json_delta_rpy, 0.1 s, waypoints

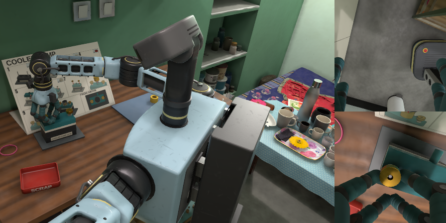R 590 -109 115, 0 -1 -100, -11 -99 1, 19, tips 18 -17 131, 19 18 131, -19 6 130, -19 -5 130. L 338 472 221, 0 0 -100, 0 -100 0, 112, tips 19 66 131, 19 -66 131, -19 -66 131, -19 66 131. Base. Camera -160 576 811, 32 -78 -55, -89 -44 11

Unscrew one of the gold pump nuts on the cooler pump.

{"right": {"position": {"x": -0.4, "y": -0.4, "z": 0.2}, "rotation": {"roll": 0.0, "pitch": -0.2, "yaw": -0.3}, "grip": 0.04, "thumb": {"thumb_x": 0.0, "thumb_y": 2.0, "thumb_z": 0.0}, "index": {"index_x": 0.0, "index_y": -4.1, "index_z": -1.0}, "middle": {"middle_x": 0.0, "middle_y": -3.0, "middle_z": -1.0}, "ring": {"ring_x": 0.0, "ring_y": 3.0, "ring_z": -1.0}}, "left": {"position": {"x": -0.2, "y": 0.2, "z": -0.1}, "rotation": {"roll": 0.1, "pitch": -0.1, "yaw": 0.0}}, "base": {"forward": 0.0, "left": 0.1, "turn_left": 0.0}}
